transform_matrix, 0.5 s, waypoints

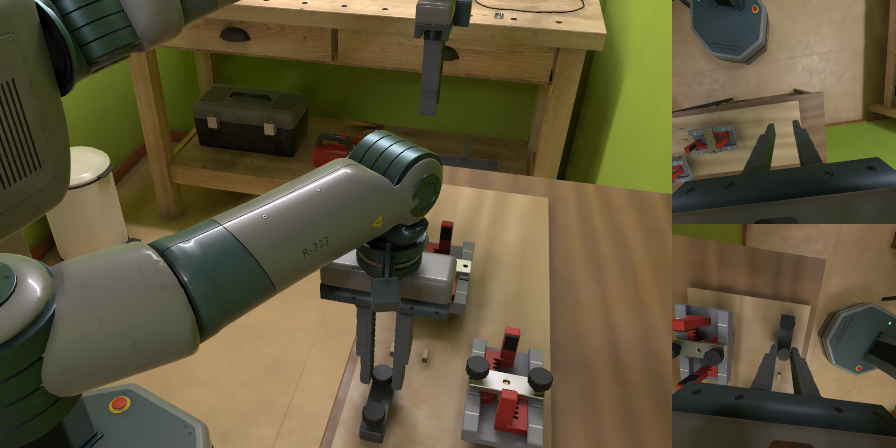R 628 101 48, 0 0 -100, -96 -28 0, 24. L 491 501 186, 0 0 -100, -29 96 0, 33. Base. Camera 836 -337 608, -42 69 -59, 85 52 -1
right matrix: 0.284 -0.959 0.002 0.628 -0.959 -0.284 0.002 0.101 -0.002 -0.002 -1.000 0.048; gripper: 0.024
left matrix: -0.956 -0.292 -0.003 0.491 -0.292 0.956 -0.004 0.501 0.005 -0.003 -1.000 0.186; gripper: 0.033
base: 0.000 0.000 0.000

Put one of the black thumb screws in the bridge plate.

right matrix: 0.284 -0.959 0.000 0.628 -0.959 -0.284 0.000 0.101 0.001 0.000 -1.000 0.065; gripper: 0.021
left matrix: -0.956 -0.292 -0.003 0.491 -0.292 0.956 -0.004 0.501 0.004 -0.003 -1.000 0.187
